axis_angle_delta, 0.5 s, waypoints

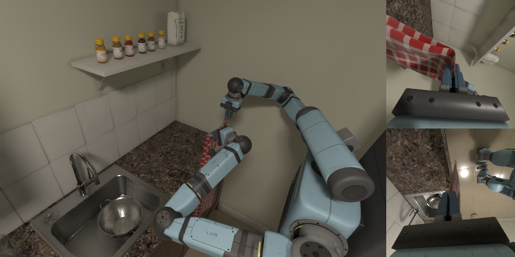R 524 -264 1395, 5 0 -100, -100 0 -5, 3. L 509 -91 1380, 86 -42 -28, 31 0 95, 3. Camera 200 655 1921, 42 -72 -54, -84 -53 6

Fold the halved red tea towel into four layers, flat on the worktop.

right position: 9.2 0.0 -1.0; gripper: 0.0
left position: 9.3 0.0 -0.9; rotation: -0.27 0.96 0.04 1.0; gripper: 0.0
